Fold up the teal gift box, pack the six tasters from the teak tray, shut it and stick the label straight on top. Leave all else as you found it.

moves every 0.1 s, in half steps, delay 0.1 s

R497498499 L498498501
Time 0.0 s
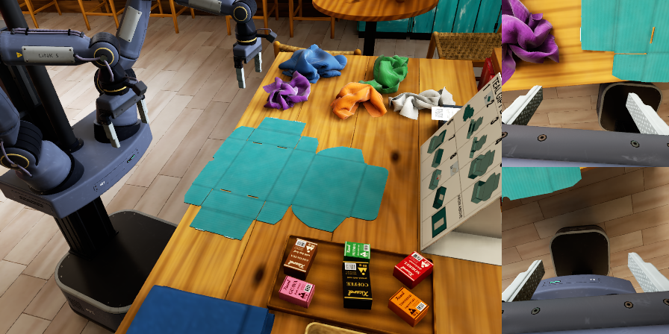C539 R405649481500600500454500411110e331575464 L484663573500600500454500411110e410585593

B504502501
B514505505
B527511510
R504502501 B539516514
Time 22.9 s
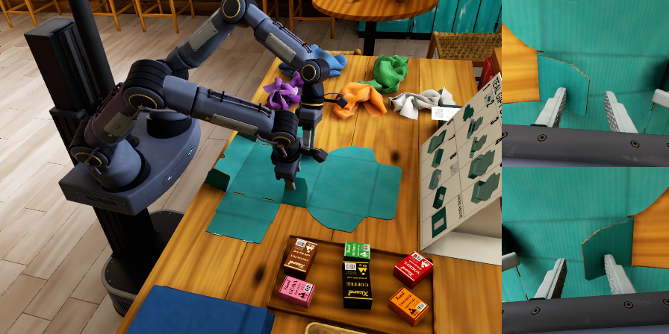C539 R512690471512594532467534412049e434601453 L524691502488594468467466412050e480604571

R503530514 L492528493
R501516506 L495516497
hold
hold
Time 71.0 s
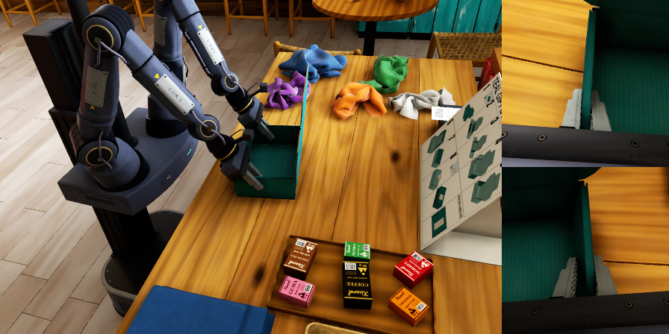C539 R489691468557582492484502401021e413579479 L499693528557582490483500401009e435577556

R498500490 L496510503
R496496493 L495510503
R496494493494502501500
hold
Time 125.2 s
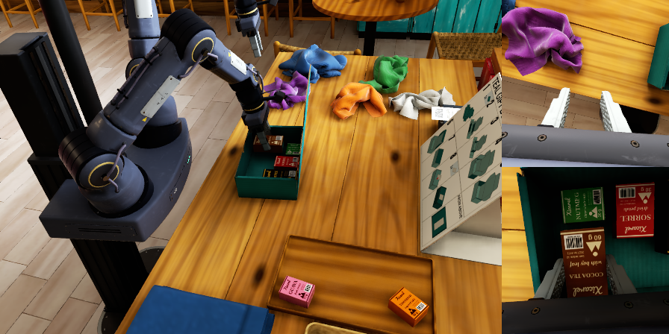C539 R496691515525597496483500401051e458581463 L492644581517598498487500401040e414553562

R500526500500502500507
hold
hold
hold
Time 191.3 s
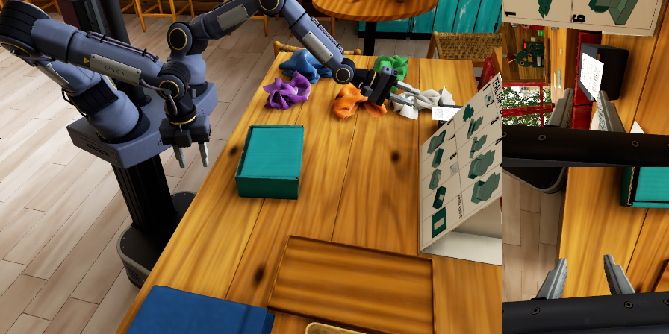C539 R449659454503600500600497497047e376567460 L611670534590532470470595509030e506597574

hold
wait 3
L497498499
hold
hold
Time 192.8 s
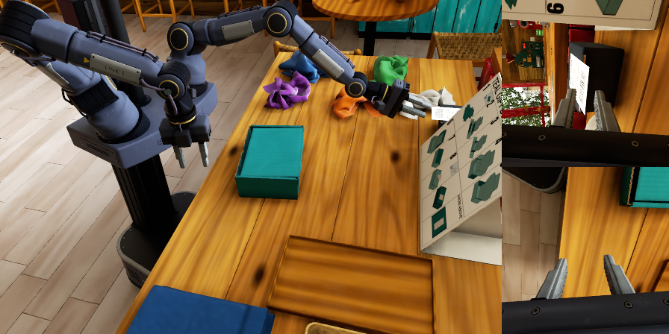C539 R449659454503600500600497497047e376567460 L622681531590531471470595510023e511613572

L525502492
L516500496
L504498500500500500503
hold
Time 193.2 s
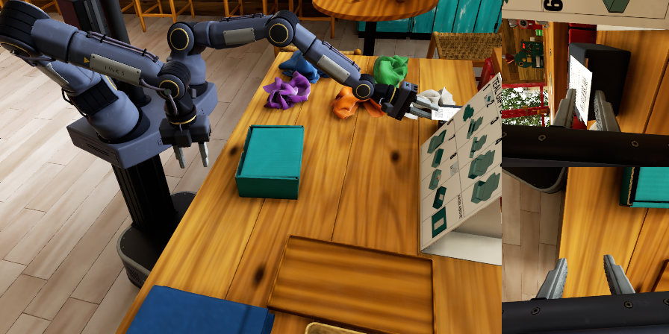C539 R449659454503600500600497497047e376567460 L626682529590531471470595510023e512620570

L496498502499500498477
hold
L498498501500500500500
L498498501
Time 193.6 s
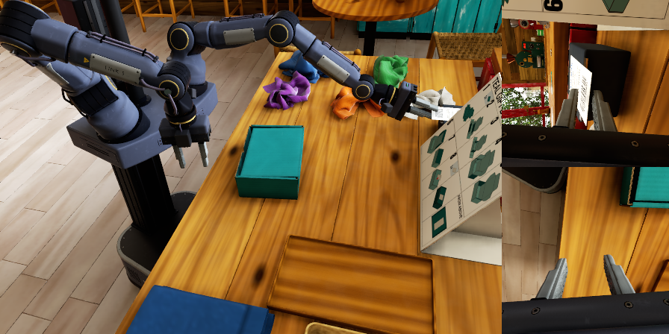C539 R449659454503600500600497497047e376567460 L626682529591531471471595510011e512620570

hold
hold
hold
hold
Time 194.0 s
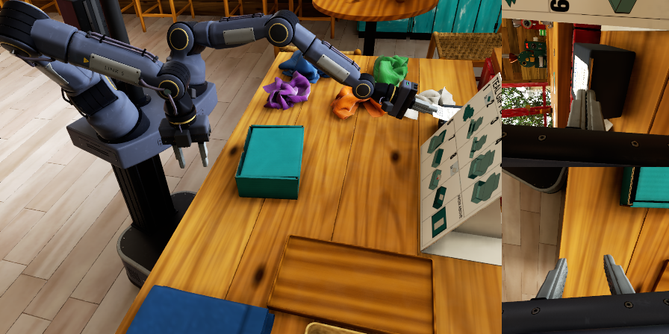C539 R449659454503600500600497497047e376568460 L626680529591529471472596509000e512620570

L489498505
L481486507
L471464510
L473446509
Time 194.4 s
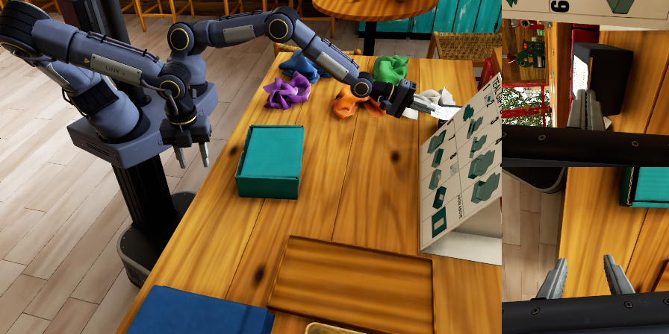C539 R450659454503600500600497497047e376568460 L624679530591531471471595510000e511617571

L473440509
L471442510
L470438507
L474446507e482450509
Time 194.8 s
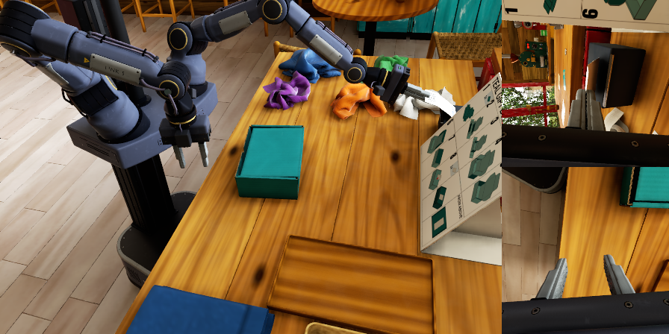C539 R449659454503600500600497497047e376567460 L619667532590531471471595510000e508603572

L484466504e488470508
Le497492504
hold
L498498501
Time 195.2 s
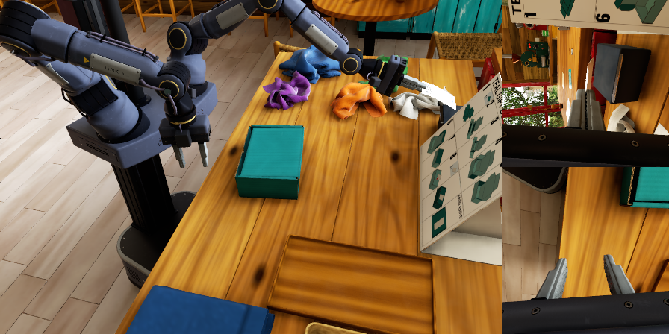C539 R449659454503600500600497497047e376567460 L616661533590531471471595510000e505595574

L493496504
L469494509
L441492517
L417490522
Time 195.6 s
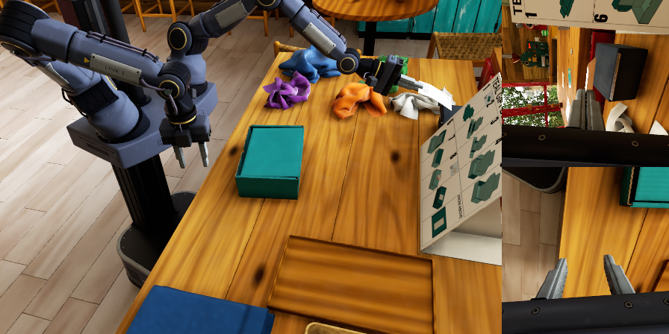C539 R450659454503600500600497497047e376567460 L612661534590531471471595510000e504593574

L404490522
L396492513500498500500
L398494498e461456495
L395498484500496500500e461462486
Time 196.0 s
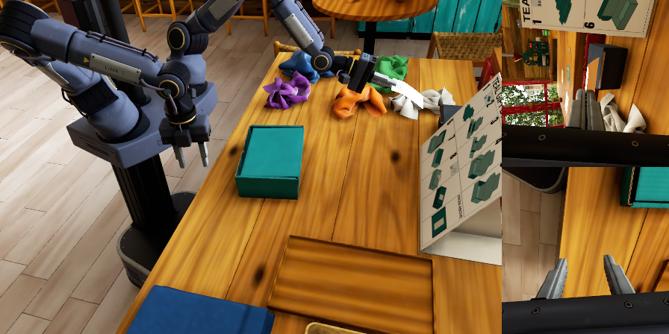C539 R449659454503600500600497497047e376567460 L592659537591531471471595509000e497581577

L396500477e463468476
L391500468502496499500e463472467
L393502467502496499500
L399502464500494500500
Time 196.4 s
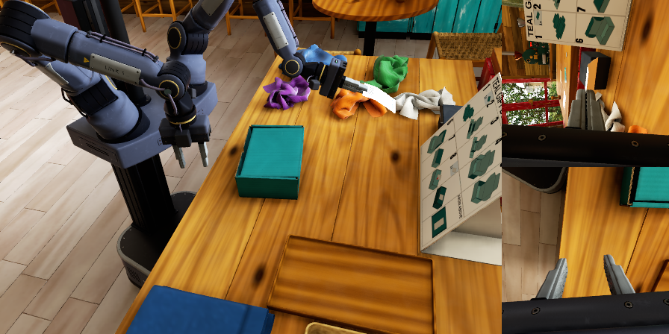C539 R449659454503600500600497497047e376567460 L570659531591531474471595509000e488573573

L401500461
L400498459500496500500
L399498460500496500500
L399496462500496500500
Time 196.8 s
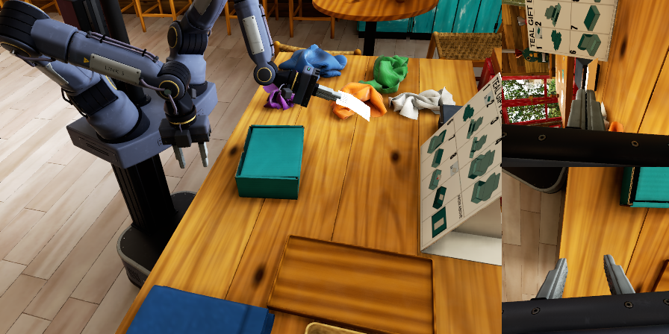C539 R449659454503600500600497497047e376567460 L549659523592531476470595508000e480569565

L399496464500494500500e458494463
L401498465
L404500466500496500500
L403498464500496500500
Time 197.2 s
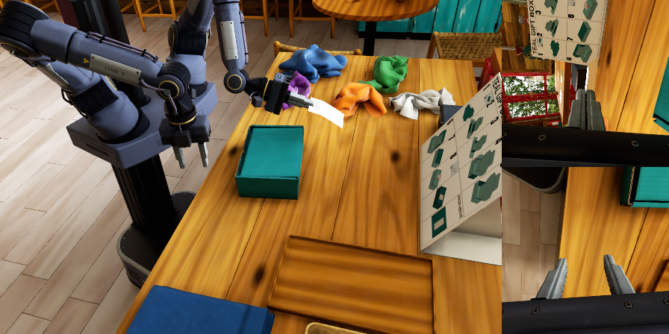C539 R449659454503600500600497497047e376568460 L527659515593531479470595507000e471568557

L400498463500496500500
L400498463500496500500
L404498466500496500500
L403500464500496500500e453512461
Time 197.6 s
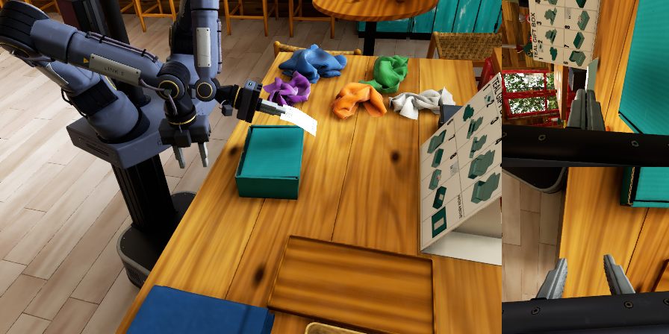C539 R449659454503600500600497497047e376568460 L507659508593531482470595507000e460568549

L409504463499496498500e457518459
L437520469500496500500
L463532476
L485524488500498500500
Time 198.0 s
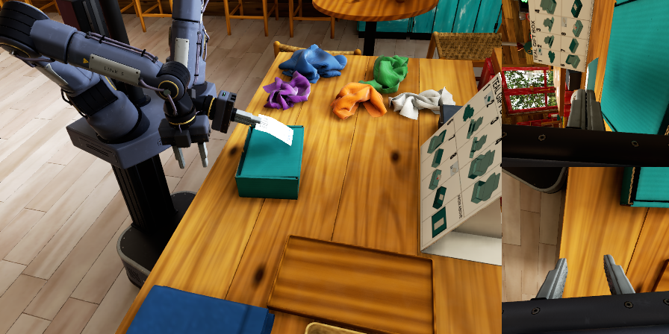C539 R449659454503600500600497497047e376568460 L490661500594531485470595506000e451572540

hold
L499500503
hold
hold
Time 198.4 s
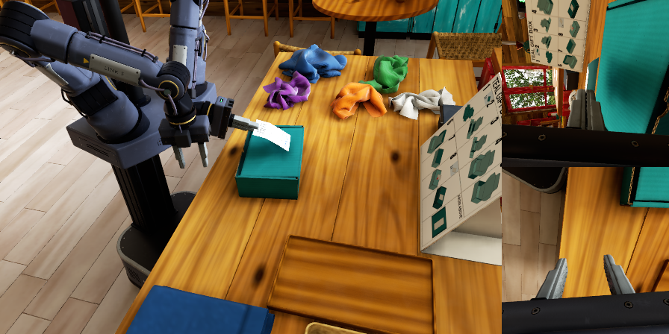C539 R449659454503600500600497497047e376568460 L489664499594531485470595506000e450575537

hold
L502498504
L503498505
hold
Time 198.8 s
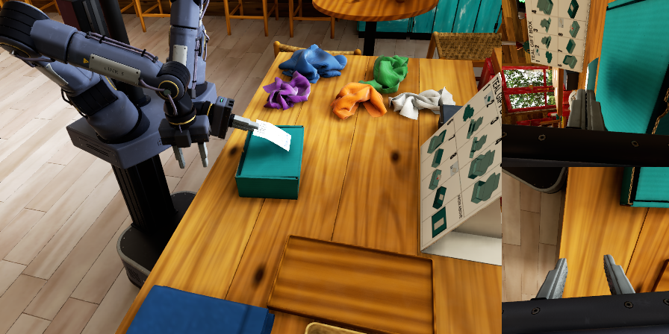C539 R449659454503600500600497497047e376568460 L489664499594531485470595506000e450575537

hold
hold
L503514496
L505528493
L504534494
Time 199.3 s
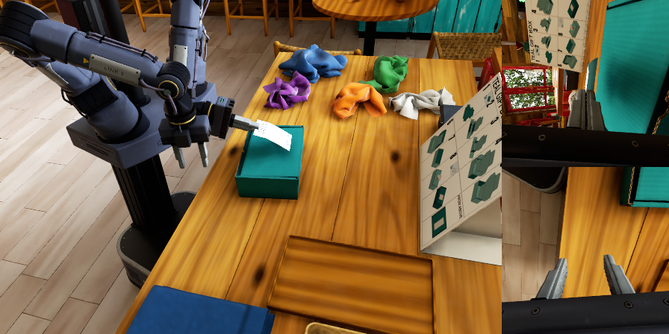C539 R449659454503600500600497497047e376568460 L490665499594531485470595506000e450575536

L497534499
L493532504
L491528505
L491526505
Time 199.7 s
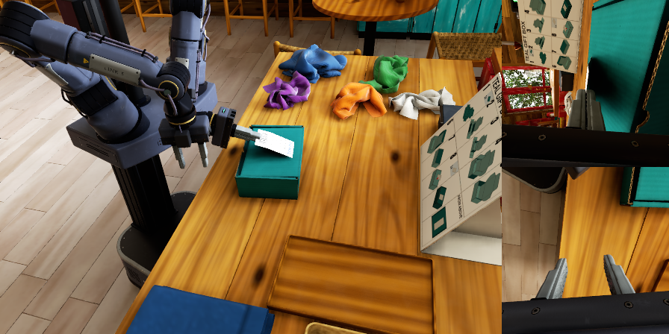C539 R449659454503600500600497497047e376568460 L490672498594531485470595506000e450581531

L492524502
L494522501
L494520501
L496512502
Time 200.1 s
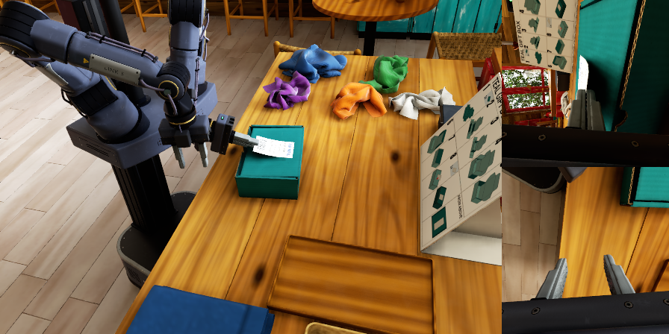C539 R449659454503600500600497497047e376568460 L488678498594531485470595506000e448586527

hold
hold
hold
hold
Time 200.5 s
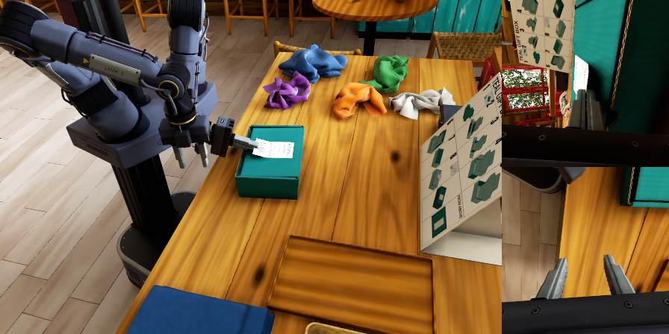C539 R449659454503600500600497497047e376568460 L488680498594531485470595506000e448587526

hold
hold
L496498502
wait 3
L499498503500502500514
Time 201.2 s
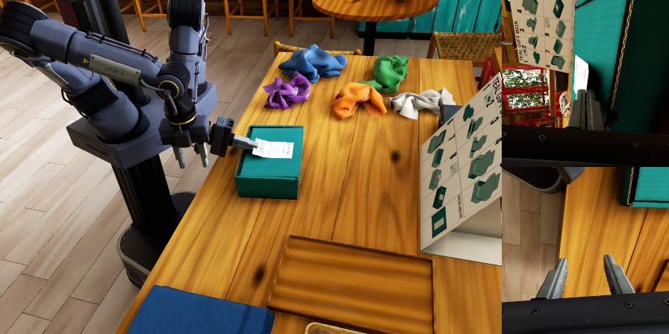C539 R449659454503600500600497497047e376568460 L488679498594531485470595506000e448587526

L499498503500500500508
hold
hold
hold
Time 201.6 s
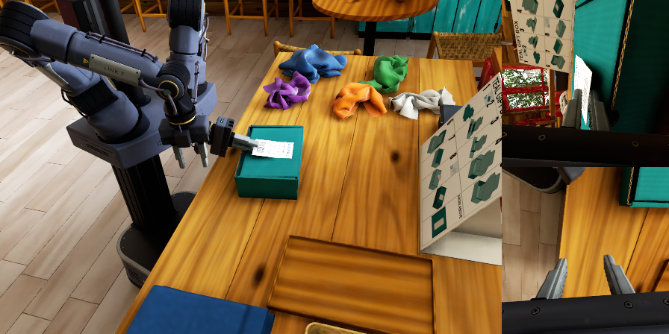C539 R449659454503600500600497497047e376568460 L488679498594530485470595506011e448587526

hold
L495498503
L484492504
R507498510 L470484507500500500503
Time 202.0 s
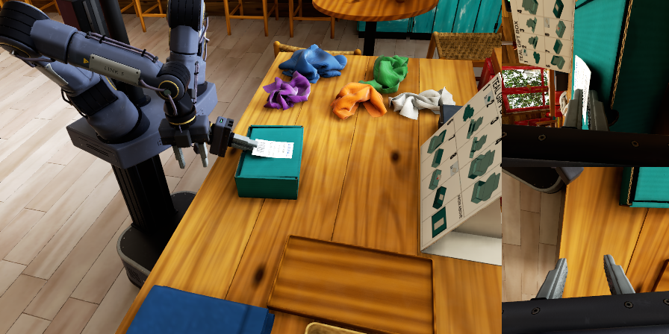C539 R449659454503600500600497497047e376568460 L487679498594531485470595506006e448587526

R529500526500502500500 L458476510
R552502541500504500500 L451466518498500501507
R568504553500504500500 L452454538
R577504562498504501500 L463448559500500500507
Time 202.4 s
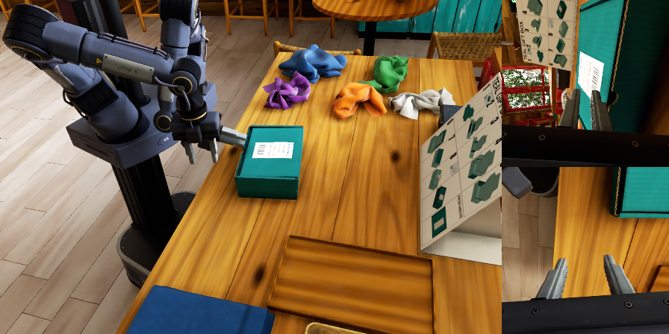C539 R457659460503600501600497495047e382569459 L478673500594531485469595505013e444583528

R582504568498506501500 L492456585
R582504568499506498500 L519468603500500500508
R582508568499504498500 L532476611e527468536
R578510565500504500500 L535478612499498498507e529472535
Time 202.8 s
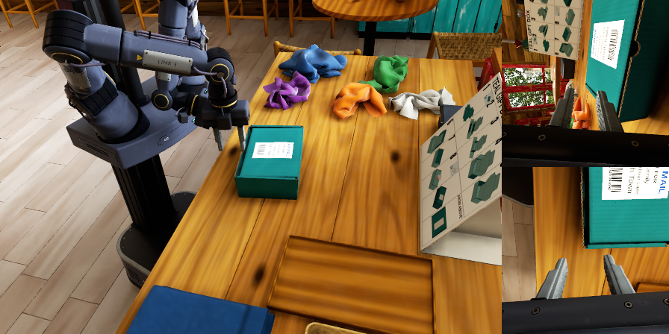C539 R474660473503600500600497491047e399573459 L477665519594531484469595506028e443573536

R579510563500506500500 L535474608e525474536
R580508564499506498500 L531474601502498499505
R582508564499504498500 L525478584
R577518557499504498500 L518486561500500500500
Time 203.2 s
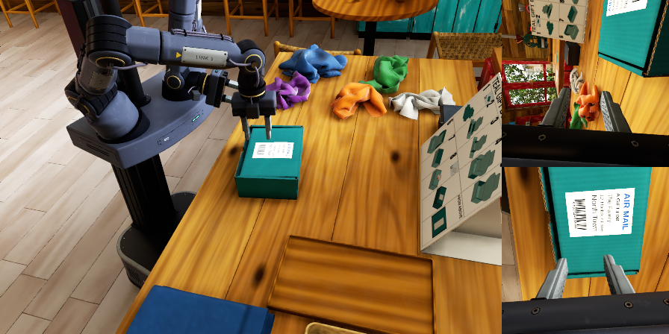C539 R491663487502600500599498487047e416579464 L484660540594531485470595506040e448567544

R568540549500504500500 L508492529
R550558537500504500500
R527566522e538544508 L498498501
R506552508
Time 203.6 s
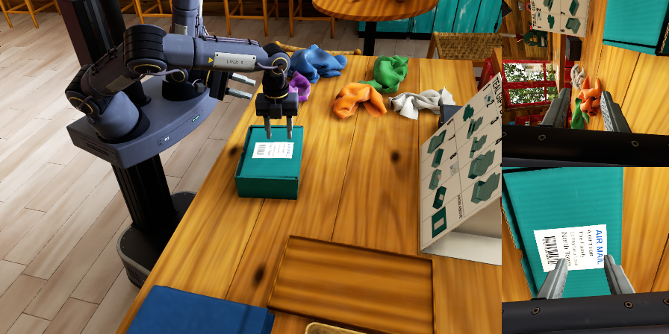C539 R505672496502600499599498484047e432588472 L486659546594531484469595506040e450565547

R498528501501500497500
R498506501
hold
hold
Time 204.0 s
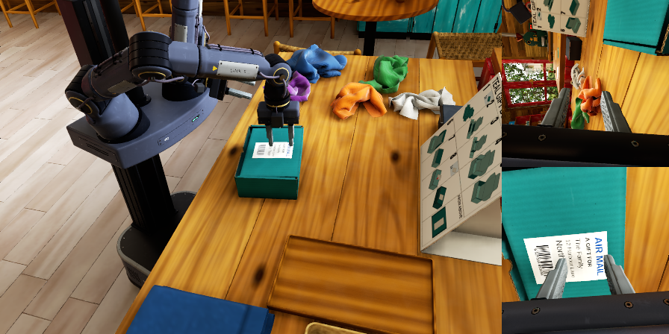C539 R505678496503600500599497484047e434592471 L486659546594531484470595506040e450565547

hold
hold
R497498499
hold
R497498499
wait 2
R496510502
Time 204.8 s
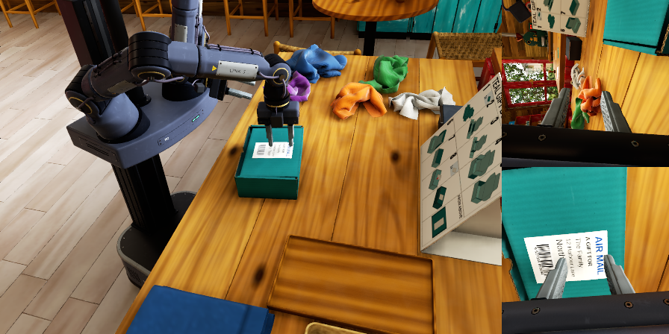C539 R505678496503600500599497484047e434592471 L486659546594531485470595506040e450565547

R496522502
R496528502
R497524504
R499514503
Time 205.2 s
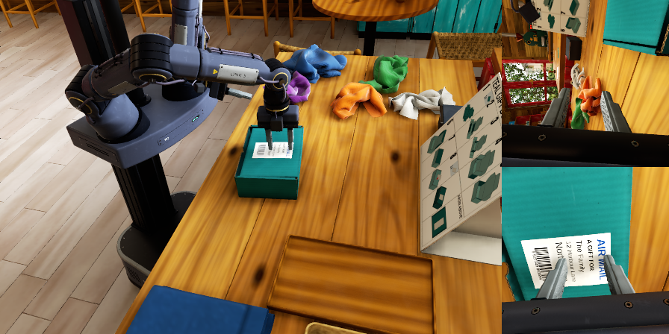C539 R504682496503600500599497484047e435593471 L486659546594531484470595506040e450565547

R496506502
R486498503
R473490505
R471496506
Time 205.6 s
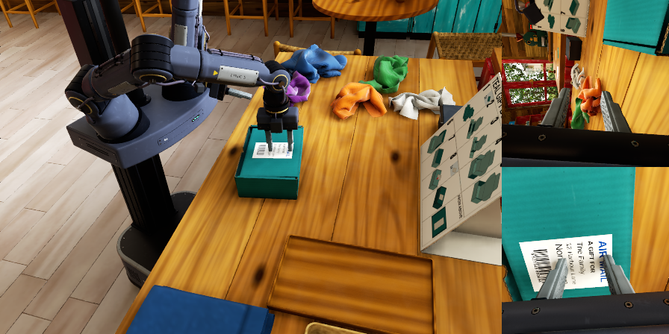C539 R504682496503600500599497484048e434593471 L486659546594531484470595506040e450565547

R479508504
R489510501
R492502502
R483494502
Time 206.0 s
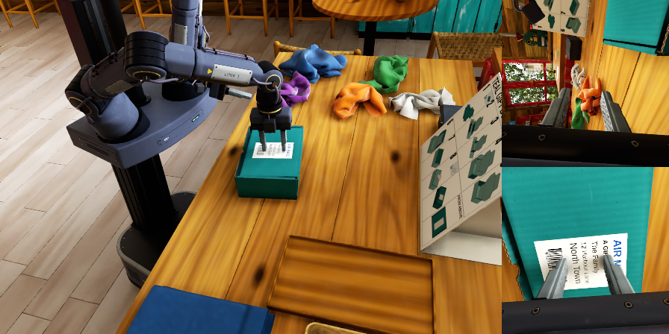C539 R500682497503600500599497484047e432591470 L486659546594531484470595506040e450565547

R473488505
R476496506
R482510505
R490512503
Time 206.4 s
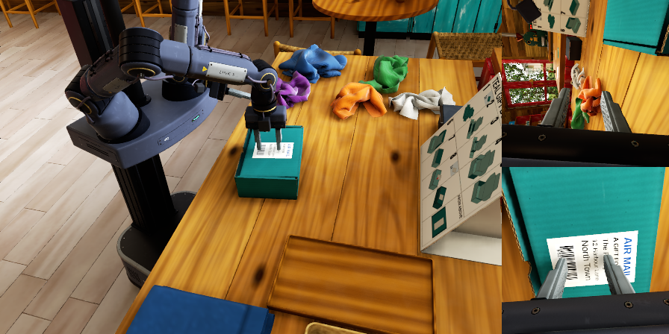C539 R496681498503600500599497484047e430588469 L486659546594531485470595506040e450565547

R495504503
hold
R496504502
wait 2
R496476502
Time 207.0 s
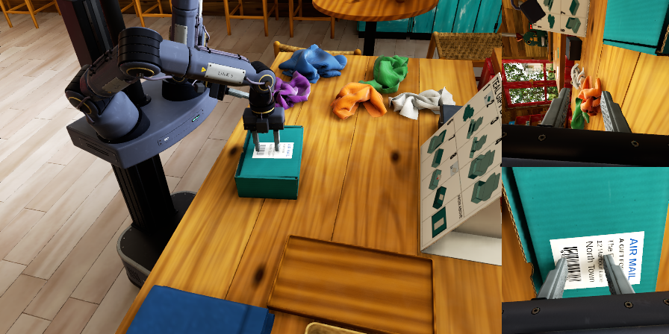C539 R495683498503600500599497484047e430588469 L486659546594531485470595506040e450565547

R495446498500500500505
R494418485
R489414470500500500504e460470487
R476434440e452478473
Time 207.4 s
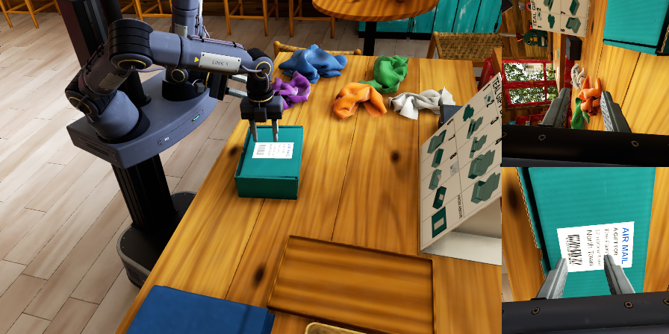C539 R494671496503600500599497484048e426584469 L486659546594531484470595506040e450565547

R464460417
R456478406
R455482404500500500505
R456482406
